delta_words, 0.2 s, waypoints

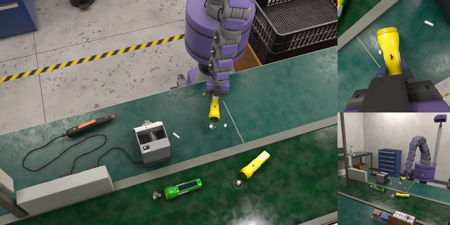R 193 1268 839, -4 95 -30, -99 0 13, 37. Base. Camera 1385, -1 85 53, 100 1 0

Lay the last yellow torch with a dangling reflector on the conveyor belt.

R right 5 near 4 tipaway 0 close 37 B500500500
